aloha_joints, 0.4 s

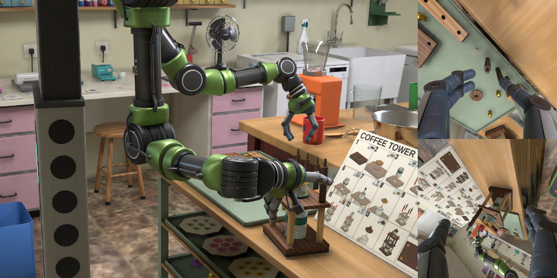R joints 71 -6 104 82 -88 133, 379 -441 226, 57 54 -62, -81 22 -55, 126, tips 0 -75 146, 12 74 147, -12 74 147. L joints 5 29 69 29 -70 132, 692 220 167, -1 0 -100, 76 -65 -1, 41, tips 0 29 145, 12 -29 146, -12 -29 146. Torso joints 710. Base. Camera -198 -1606 725, 28 92 -27, 96 -29 2
[0.082, 0.507, 1.203, 0.507, -1.227, 2.302, 0.32, 0.000, 0.029, 0.145, 0.012, -0.029, 0.146, -0.012, -0.029, 0.146, 1.237, -0.102, 1.819, 1.439, -1.531, 2.317, 1.00, 0.000, -0.075, 0.146, 0.012, 0.074, 0.147, -0.012, 0.074, 0.147, 0.710, 0.000, 0.000, 0.000]

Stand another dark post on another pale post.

[0.084, 0.522, 1.043, 0.539, -1.097, 2.217, 0.33, 0.000, 0.029, 0.145, 0.012, -0.029, 0.146, -0.012, -0.029, 0.146, 1.237, -0.103, 1.819, 1.439, -1.532, 2.317, 1.00, 0.000, -0.075, 0.146, 0.012, 0.074, 0.147, -0.012, 0.074, 0.147, 0.710, 0.000, 0.000, 0.000]
